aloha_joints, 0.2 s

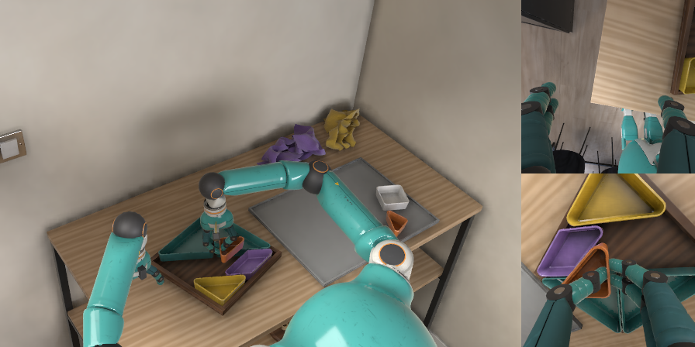R joints 121 44 -73 85 100 -101 18, 525 -58 99, -8 -9 -99, 63 77 -12, 0, tips 0 -7 145, 12 7 146, -12 7 146. L joints 126 86 -70 106 -68 104 -38, 468 275 210, 0 0 -100, 0 -100 0, 126, tips 0 75 145, 12 -74 147, -12 -74 147. Torso joints 356. Base. Camera -380 828 1469, 50 -57 -65, -71 -70 7
[2.205, 1.504, -1.214, 1.856, -1.187, 1.821, -0.655, 1.00, 0.000, 0.075, 0.145, 0.012, -0.074, 0.147, -0.012, -0.074, 0.147, 2.115, 0.772, -1.272, 1.486, 1.744, -1.766, 0.312, 0.00, 0.000, -0.007, 0.145, 0.012, 0.007, 0.146, -0.012, 0.007, 0.146, 0.356, 0.000, 0.000, 0.000]

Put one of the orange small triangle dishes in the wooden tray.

[2.204, 1.504, -1.214, 1.857, -1.187, 1.820, -0.655, 1.00, 0.000, 0.075, 0.145, 0.012, -0.074, 0.147, -0.012, -0.074, 0.147, 2.105, 0.758, -1.276, 1.483, 1.728, -1.757, 0.274, 0.00, 0.000, 0.019, 0.129, 0.012, -0.014, 0.134, -0.012, -0.015, 0.135, 0.356, 0.000, 0.000, 0.000]
